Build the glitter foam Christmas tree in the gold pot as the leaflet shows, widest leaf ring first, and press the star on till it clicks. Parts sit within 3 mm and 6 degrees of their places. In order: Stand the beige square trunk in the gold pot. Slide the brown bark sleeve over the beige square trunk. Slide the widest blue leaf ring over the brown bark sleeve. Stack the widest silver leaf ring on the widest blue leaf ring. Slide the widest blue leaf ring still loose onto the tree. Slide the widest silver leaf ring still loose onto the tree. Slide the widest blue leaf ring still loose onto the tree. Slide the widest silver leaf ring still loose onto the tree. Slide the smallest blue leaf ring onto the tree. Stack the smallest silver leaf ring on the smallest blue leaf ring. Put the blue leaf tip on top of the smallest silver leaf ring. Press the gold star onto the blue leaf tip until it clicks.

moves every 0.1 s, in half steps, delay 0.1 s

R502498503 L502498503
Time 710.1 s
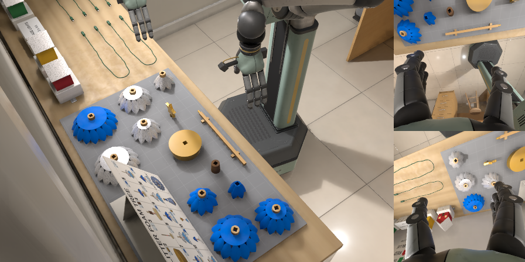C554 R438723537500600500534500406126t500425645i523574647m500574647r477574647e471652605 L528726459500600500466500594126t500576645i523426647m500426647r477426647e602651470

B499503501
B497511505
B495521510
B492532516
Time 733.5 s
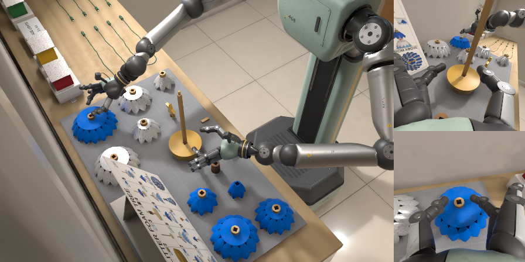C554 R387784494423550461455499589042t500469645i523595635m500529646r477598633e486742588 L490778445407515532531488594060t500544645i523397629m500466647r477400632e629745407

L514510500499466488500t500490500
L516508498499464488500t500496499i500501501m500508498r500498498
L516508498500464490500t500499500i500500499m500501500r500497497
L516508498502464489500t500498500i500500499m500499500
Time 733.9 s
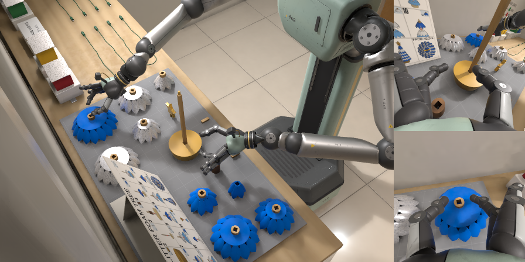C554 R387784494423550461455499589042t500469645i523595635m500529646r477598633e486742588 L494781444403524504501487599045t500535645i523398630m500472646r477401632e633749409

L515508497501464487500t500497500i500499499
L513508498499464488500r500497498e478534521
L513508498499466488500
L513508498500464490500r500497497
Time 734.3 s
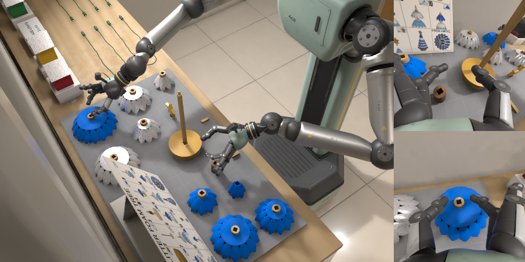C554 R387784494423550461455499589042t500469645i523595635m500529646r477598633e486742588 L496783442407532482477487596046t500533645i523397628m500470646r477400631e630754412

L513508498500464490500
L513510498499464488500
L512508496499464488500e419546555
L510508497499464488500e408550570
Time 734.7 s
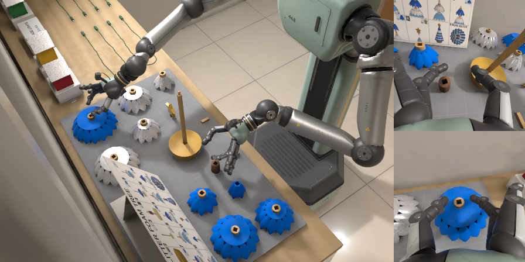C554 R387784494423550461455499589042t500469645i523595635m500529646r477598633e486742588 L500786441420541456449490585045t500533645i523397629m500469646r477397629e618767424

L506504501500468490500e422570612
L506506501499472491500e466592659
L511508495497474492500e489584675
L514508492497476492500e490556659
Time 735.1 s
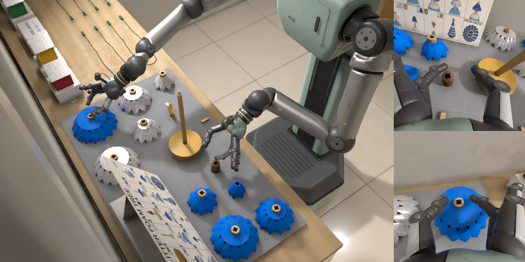C554 R387784494423550461455499589042t500469645i523595635m500529646r477598633e486742588 L501787441433546442432494573045t500533645i523397629m500469646r477397629e610783453

L511504492498476494500e478534655
L511506492499470491500e466514659
L513508494499474491500e464500629
L508504497497484495500e478496565
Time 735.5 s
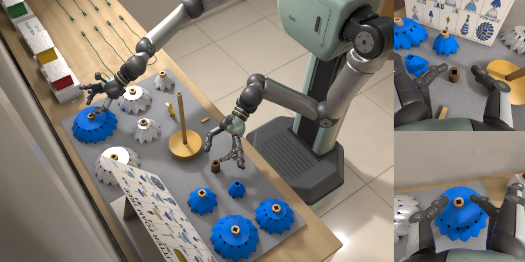C554 R387784494423550461455499589042t500469645i523595635m500529646r477598633e486742588 L503789440446550432421498561045t500533645i523397629m500469646r477397629e606788478

L505500497
L505498497500498500500
hold
hold
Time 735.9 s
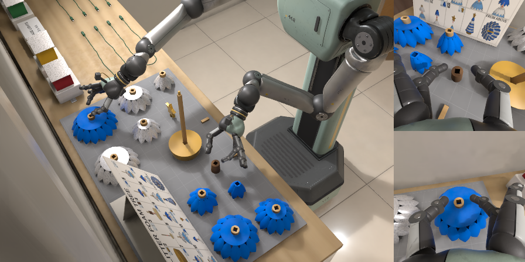C554 R387784494423550461455499589042t500469645i523595635m500529646r477598633e486742588 L504790439450550430418500558045t500533645i523397629m500469646r477397629e604787487

hold
L500504497
L501512494
L501524492e513502508
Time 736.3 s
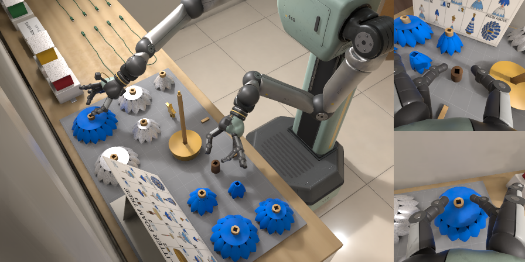C554 R387784494423550461455499589042t500469645i523595635m500529646r477598633e486742588 L504791439450550429418500558045t500533645i523397629m500469646r477397629e604788486

L501534492e518504519
L503534493e515504511
L502528496t500498500m500501500
L502518496t500495500m500505500
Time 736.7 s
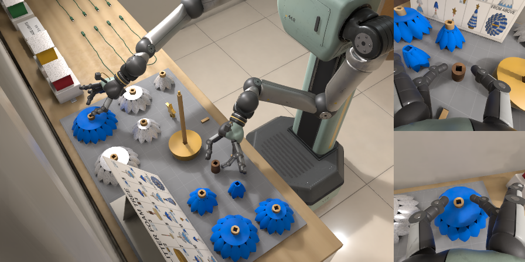C554 R387784494423550461455499589042t500469645i523595635m500529646r477598633e486743588 L504797437450550429418500558045t500533645i523397629m500469646r477397629e607788489

L503510498t500492500m500508500e505500511
Lt500489500m500510500
L503500500t500488500m500511500
Lt500498499i500501501m500504499r500501501
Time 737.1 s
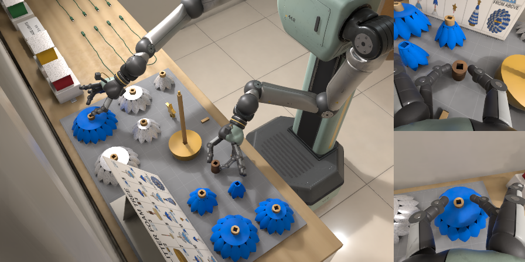C554 R387784494423550461455499589042t500469645i523595635m500529646r477598633e486742588 L504800437450550429418500558027t500523645i523397629m500478647r477397629e609788490

Lt500495498i500505504m500510497r500504504
Lt500491496i500506505m500517493r500506505
Lt500489496i500506505r500506505
L503492500t500488496i500506505m500517494r500506505
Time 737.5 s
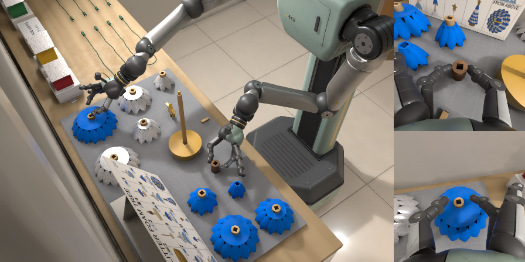C554 R387784494423550461455499589042t500469645i523595635m500529646r477598633e486742588 L504800437450550429418500558026t500523644i523402633m500480646r477402633e609788490

L503484500500502500500i500506505r500506505
L502474499500508500500i500507505r500507505
L502468496500516500500i500507504e515504494
L504466495500526500500i500506504e533506481
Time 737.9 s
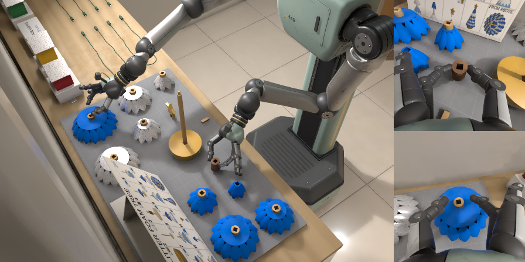C554 R387784494423550461455499589042t500469645i523595635m500529646r477598633e486742588 L504795437446550433422500563025t500523644i523411639m500480646r477410639e610789490

L505466497498532501500i500507504r500504502
L507466495500536503500i500507504r500505503
L505466497501538502500i500504502r500505503
L505468497500534500500i500503501r500505503
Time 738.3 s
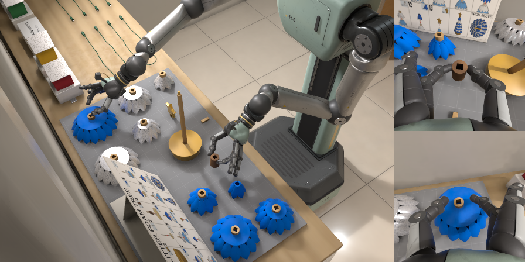C554 R387784494423550461455499589042t500469645i523595635m500529646r477598633e486742588 L504788436430550449441499581025t500523644i523418643m500480646r477415642e622790479

L503472498500532500500
L502474499501530502500i500503501r500502501
L504476499501528502500
L504478499500526500500e506502513
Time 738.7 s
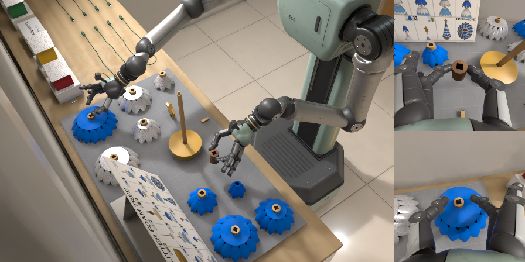C554 R387784494423550461455499589042t500469645i523595635m500529646r477598633e486742588 L504782436420550465460500592025t500523644i523421644m500480646r477418644e630790474

L503480500500524500500e490502503
L503480500501524502500e478500486
L504480499501524502500e471496466
L503478498501526502500e465492444
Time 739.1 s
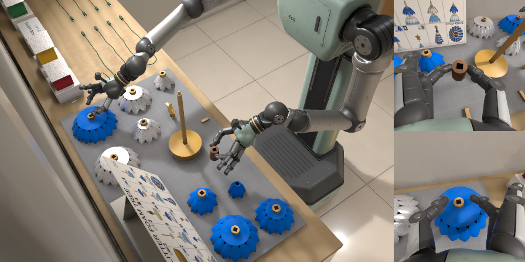C554 R387784494423550461455499589042t500469645i523595635m500529646r477598633e486742588 L504778436416550477474501597025t500523644i523421644m500480646r477418644e629790474

L500474497503532500500e456484421
L500470497503536500500e453474403
L498464497502538499500e467462384
L496454498502538499500e482444368
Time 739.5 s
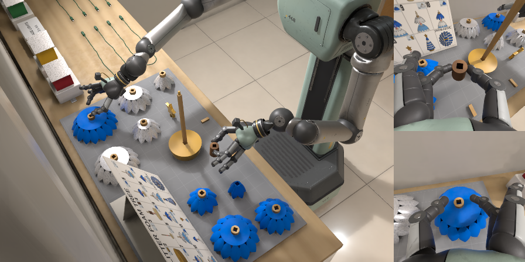C554 R387784494423550461455499589042t500469645i523595635m500529646r477598633e486742588 L504773436413549497497501600025t500522644i523421644m500480646r477418644e621787459

L490436500502540499500e482426358
L485426503502540499500e477412367
L481418504503540500500e472400378
L476412505503540500500e470392389
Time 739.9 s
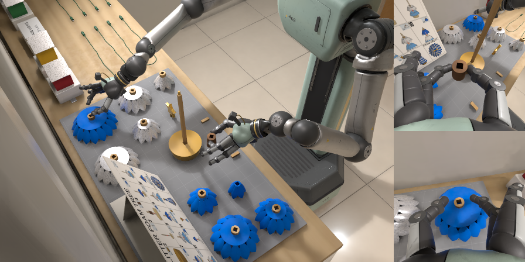C554 R387784494423550461455499589042t500469645i523595635m500529646r477598633e486742588 L500757437417550525529501596025t500522644i523421644m500480646r477418644e616767425

L476412505503538500500e466388407
L476412505503538500500e463384423
L476410505503538500500e456382438
L475408506501538502500e448380451
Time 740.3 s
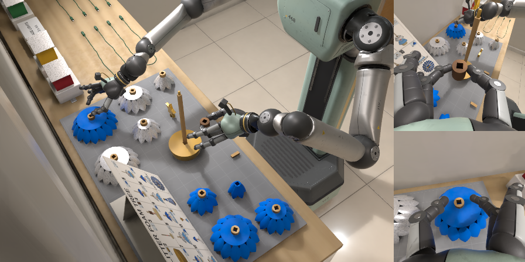C554 R387784494423550461455499589042t500469645i523595635m500529646r477598633e486742588 L496742438426550545552500586025t500522644i523421644m500480646r477418644e610749411

L475412506500538500500e448380465
L475416506500536500500e442376477
L476418505500534500500e438380492
L482428506500530500500e445392505
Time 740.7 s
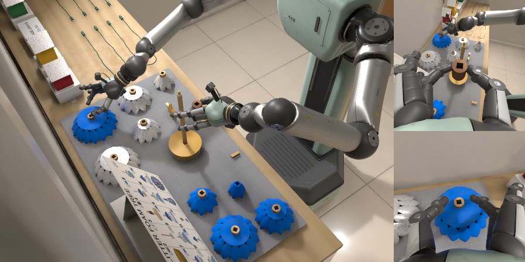C554 R387784494423550461455499589042t500469645i523595635m500529646r477598633e486742588 L490721439443550565575499566025t500522644i523421644m500480646r477418644e596717403

L491448504501522502500e459422507
L498472504500512500500e476454507
L501486504500506500500e486474505
L501492502e492486503
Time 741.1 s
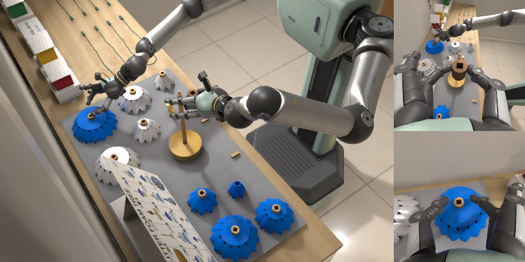C554 R387784494423550461455499589042t500469645i523595635m500529646r477598633e486743588 L488714440451550572582499557025t500522644i523421644m500480646r477418644e591705404

Le496492501
hold
L504500502
hold
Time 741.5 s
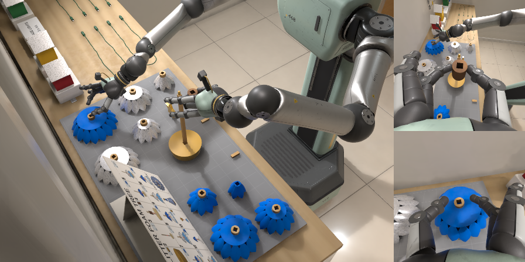C554 R387784494423550461455499589042t500469645i523595635m500529646r477598633e486742588 L488713440451550572582499557025t500522644i523421644m500480646r477418644e591704404

L501498504
L495498513
L487500526e488496504
L474500543e485488506
L465498554498498501500e480486507
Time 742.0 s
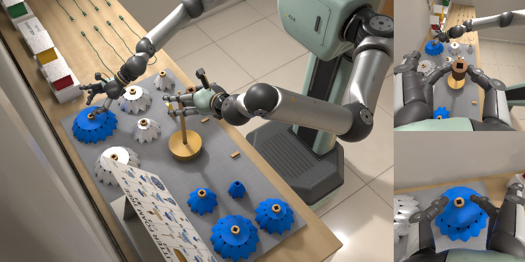C554 R387784494423550461455499589042t500469645i523595635m500529646r477598633e486743588 L486714444451550572582499557025t500522644i523421644m500480646r477418644e590703404

L463500558e472494512
L465508552500498500500
L475518537
L487524524501498502500
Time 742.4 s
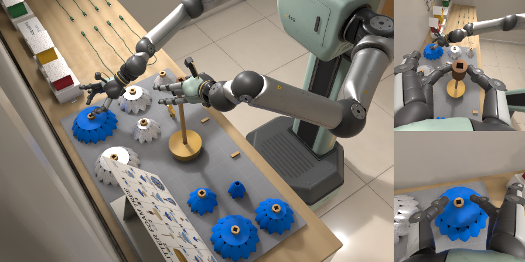C554 R387784494423550461455499589042t500469645i523595635m500529646r477598633e486742588 L478714454451550571582499557025t500522644i523421644m500480646r477418644e585703406

L498530511
L504532502
L506532498
L504528499
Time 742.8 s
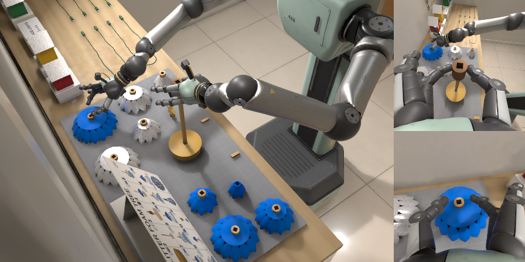C554 R387784494423550461455499589042t500469645i523595635m500529646r477598633e486742588 L476721457450550571581500558025t500522644i523421644m500480646r477418644e585708407

L501520502
L501510502
L504504502
hold
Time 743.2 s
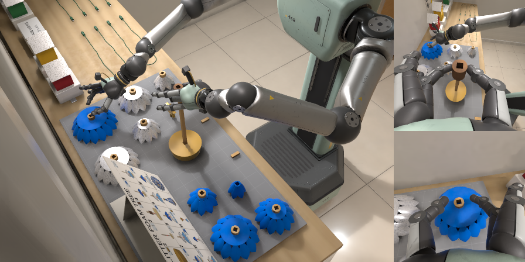C554 R387784494423550461455499589042t500469645i523595635m500529646r477598633e486742588 L476726457450550571581500558025t500522644i523421644m500480646r477418644e585710407

L503498500
hold
R502500499 L501502502t500486496i500501501m500521492r500501500
R502504499 L501510502t500485495m500523491
R499512496e506514481 L501524502r500501500
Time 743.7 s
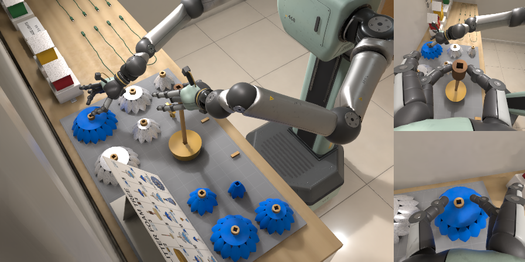C554 R387784494423550461455499589042t500469645i523595635m500529646r477598633e486742588 L476726457450550571581500558024t500522644i523421645m500480646r477419644e586711407

R497524495e511524475 L501548502r500502501
R497530492e514528471 L501570502r500503501
R495528493e515526470 L504586502
R499526496t500502500i500507494m500498500e514522471 L506596501
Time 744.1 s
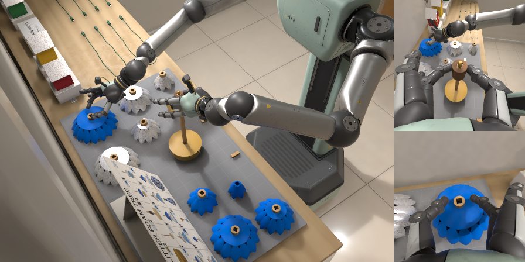C554 R385789492423550461455499589042t500469645i523595635m500529646r477598633e488747584 L476737458450550571581500558024t500522644i523422645m500480646r477421645e586716407

R499514498t500505500m500494500e511516477 L504602499
R501506502t500508500m500491500 L502604499
R501500502t500511500m500489500 L501602502
Rt500511500m500489500 L502600503
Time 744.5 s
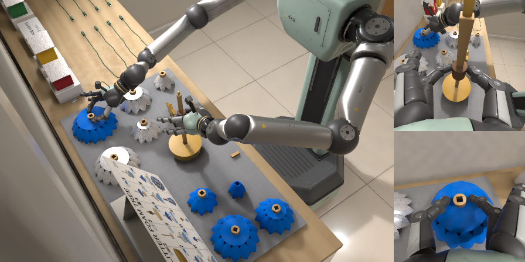C554 R385793492423550461455499589033t500473645i523600632m500524646r477598633e490750581 L476759457450549571581500558024t500522644i523422645m500480646r477423645e589726408

R503498500t500507500m500495500 L501598502
Rt500502499m500493497r500504496 L501596502
Rt500508496i500499501m500483492r500501499 L501578502
R503496500t500514494i500496504m500475488r500498501 L501558502t500490497m500515495
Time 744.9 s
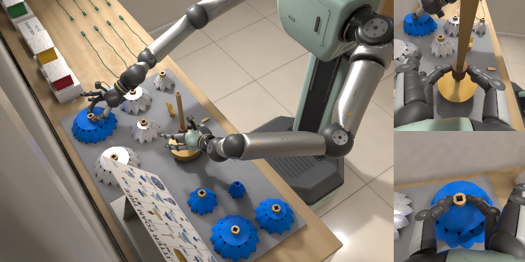C554 R385793492423550461455499589023t500479645i523600631m500520648r477598633e490750581 L476781458450549571582499558024t500522644i523422645m500480646r477423645e588735412

R503488500t500515494i500493505r500496503 L501532502t500498499m500504499
R504474502500498500500t500516494i500493506r500496503e503504498 L503514500t500501500m500499500
R507452503500490500500i500493505m500477490r500497502e501502509
R517436503500480500500i500493504e494490526 L506498498t500501500
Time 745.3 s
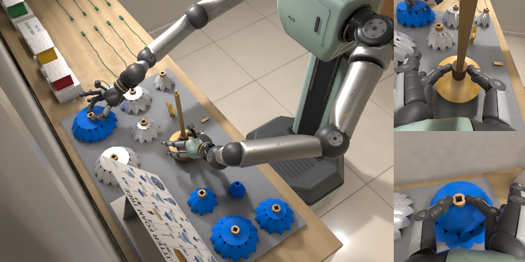C554 R385791492423550461455499589021t500479644i523594636m500518646r477591639e490751582 L476790458450549571581500558027t500523645i523422645m500479646r477423645e587739414

R529426506498470501500i500494504e489480543 L512492489m500499500
R545424508499464498500i500494503r500501499e490478551 L521484478t500504500m500497500
R558428505499462498500i500494503e490476549 L533476460500498500500t500508500i500490495m500492500r500490495
R564430504500460500500 L543474443500496500500t500502500i500486492m500497500r500486492
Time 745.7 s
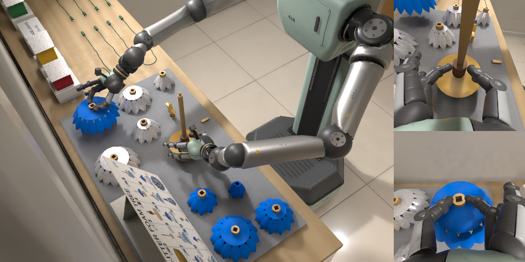C554 R391777492432550446438500578021t500479644i523586641m500518646r477586642e489748591 L478788455450550571581500558030t500525645i523422645m500477646r477423645e590738412

R568432506500460500500i500495502 L548480426500492500500t500504500i500486492m500496500r500486492
R567432509500460500500 L549490416500486500500t500502500i500488492r500487492
R565434508500460500500 L547494408500482500500i500490492r500490493e557488477
R563434506499460498500 L549498406500482500500i500494495r500492493e557486479
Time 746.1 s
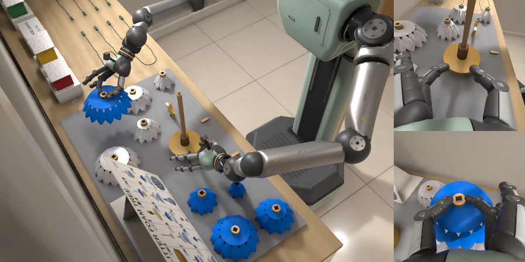C554 R407761493453550427416499554021t500479644i523579644m500518646r477584643e488741603 L488785437444550566576500565041t500530645i523404635m500472646r477404635e605735405

R562432505500460497500 L551500402500480500500
R563432506500460497500 L548498402500480500500i500494494r500496496
R567430504500460500500 L546496403501480502500i500496496
R568430506500460500500 L546496403501480502500
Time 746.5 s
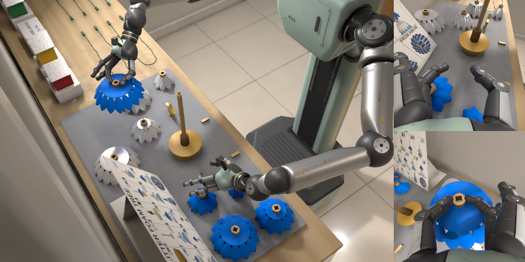C554 R421746493476550417404499528021t500479644i523579644m500518646r477584643e485734606 L498784415435550557566500576042t500531645i523402633m500471646r477403634e617733402

R567432504499460498500 L548498402500480500500i500496496
R564434504499460498500 L550498401500480500500i500493494r500496497
R564434504502460499500e480440485 L549498399500480500500
R566432502502460499500e481424494 L545496404500480500500i500496496
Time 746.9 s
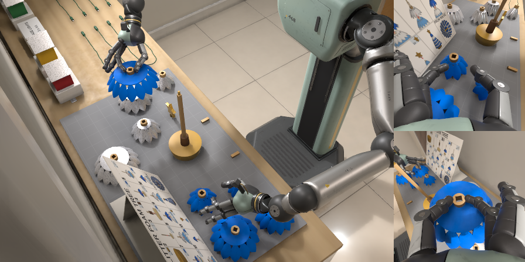C554 R435732494500550413400499499021t500479644i523579644m500518646r477584643e482724604 L508784392427549546553500585042t500531645i523400631m500471646r477402633e625731400

R565432505500460500500e483418497 L542496414500480500500i500499499r500496496
R563434506499460498500e487418492 L539496423500482500500
R561434506499462498500e493424483 L527498444499488498500r500496497
R552442505500468500500e492434479 L517498466499492498500r500497498
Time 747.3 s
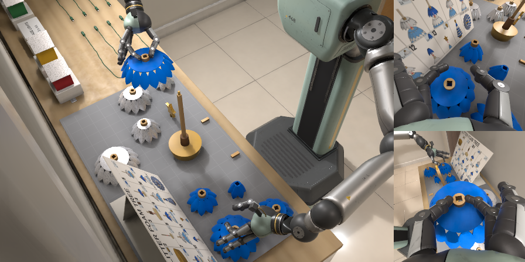C554 R448720494523550417404500474021t500479644i523579644m500518646r477584643e480711605 L515784375421549537542499591042t500531645i523397629m500471646r477401632e628729400

R535462504500478500500e497452482 L508498487r500497497
R520478503500486500500e496470483 Lr500499499
R511486502e499480488 Lr500498498
R508492501500496500500e501484492
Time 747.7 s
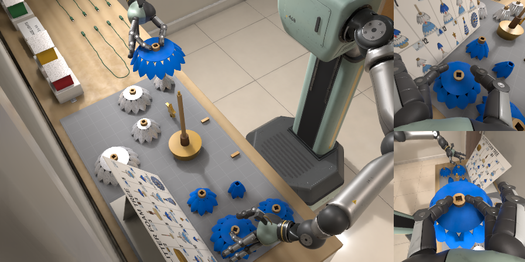C554 R457711494537550422410499456021t500479644i523579644m500518646r477584643e479700602 L517784370420550534539499592042t500531645i523397629m500471646r477399631e628728399

R506496501
hold
hold
hold
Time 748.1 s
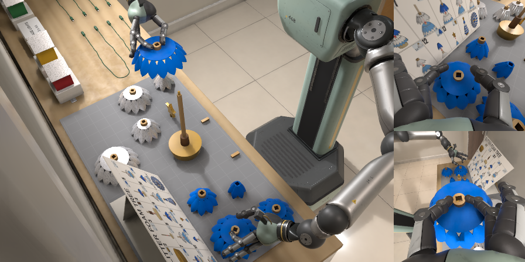C554 R457710494538550423411499455021t500479644i523579644m500518646r477584643e479699602 L517784370420550534539499592042t500531645i523397629m500471646r477399631e628728399

R502498503
hold
R503500505 L501496504
R502500506 L499496506
hold
R502498503
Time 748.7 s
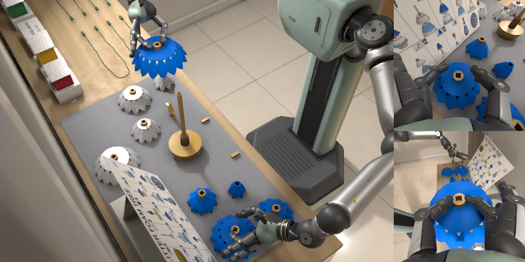C554 R457710495538550423411499455021t500479644i523579644m500518646r477584643e479699602 L517784370420550534539499592042t500531645i523397629m500471646r477399631e628728399

L502498503
hold
R507498495
R512498482e497494490
R522500462e494496485
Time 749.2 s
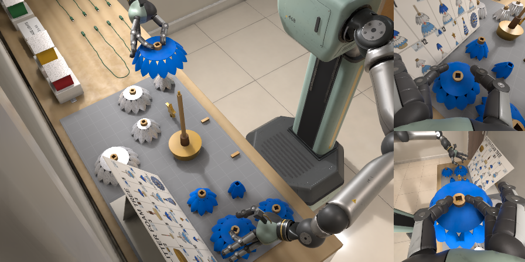C554 R458710493538550423411499455021t500479644i523579644m500518646r477584643e479699602 L517784371421550534539499592042t500531645i523397629m500471646r477399631e628728399

R533500442500502500500e494504470
R541504427e491510457
R542506421e490512448
R543512423e493520441
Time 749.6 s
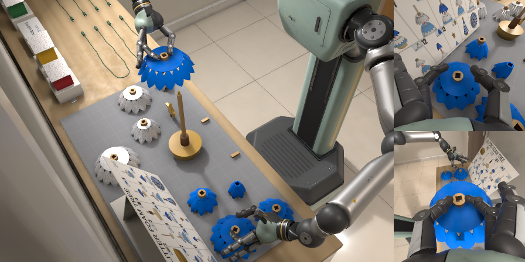C554 R465711480538551423410500456021t500479644i523579644m500518646r477584643e478700597 L517784371421550534539499592042t500531645i523397629m500471646r477399631e628728399

R542516431
R537522442
R530526452
R520530466
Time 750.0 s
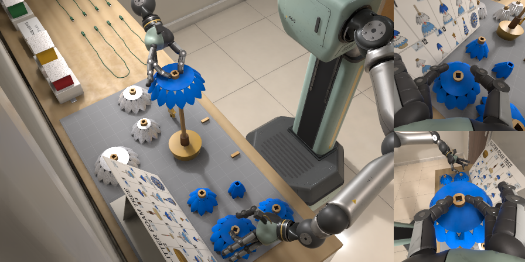C554 R473715464538551423410500456021t500479644i523579644m500518646r477584643e476704586 L517784371420550534539499592042t500531645i523397629m500471646r477399631e628728399

R512534482
R507536495
R502536503
R499532506
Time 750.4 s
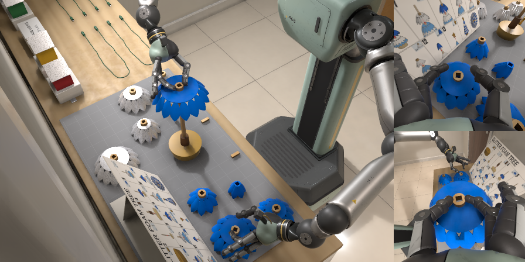C554 R475723460538551422410500456021t500479644i523579644m500518646r477584643e476708583 L517784371420550534539499592042t500531645i523397629m500471646r477399631e629728399

R501530504
R501524502500502500500
R501518502
R500508503
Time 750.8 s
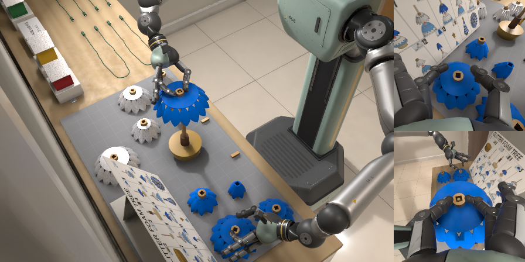C554 R475730460537551422410500457021t500479644i523579644m500518646r477584643e477712584 L517784371420550534539499592042t500531645i523397629m500471646r477399631e629728399

hold
hold
R502500503
R501508504
R501520504
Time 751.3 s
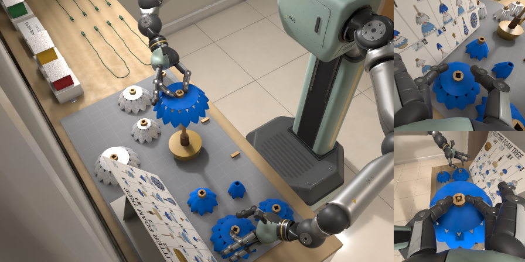C554 R475731460537551422410500457021t500479644i523579644m500518646r477584643e477713584 L517784371420550534539499592042t500531645i523397629m500471646r477399631e628728399

R498542504
R497562502e504524502
R497580502e505530504
R500590503e507538503
